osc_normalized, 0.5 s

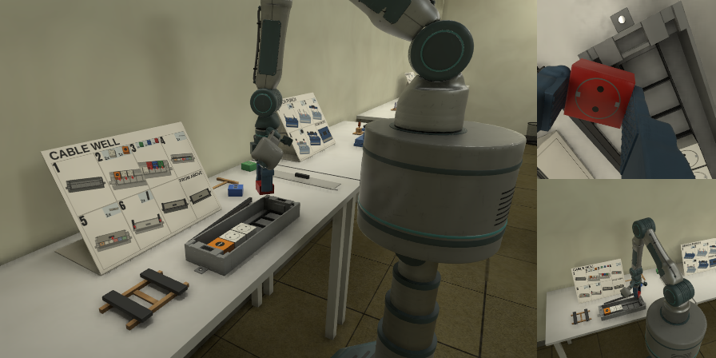R 396 189 96, 0 0 -100, -87 50 0, 49. Base. Camera -299 871 469, 67 -66 -34, -70 -71 0

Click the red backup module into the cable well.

[-0.202, 0.230, -0.008, -0.007, -0.007, 0.519, 0.21, 0.000, 0.000, 0.000]
